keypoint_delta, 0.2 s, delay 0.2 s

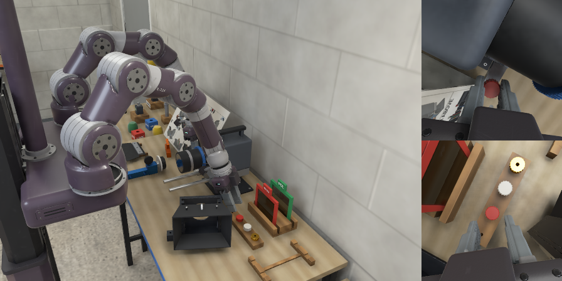R 88 739 939, 34 92 -17, -45 0 -89, 38. L -36 699 1203, 16 97 -17, -71 0 -70, 23. Base. Camera 823, 0 47 88, 100 -1 0

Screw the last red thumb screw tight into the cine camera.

R514532493497502499496501499 L500500500506500507494500494 B500500500
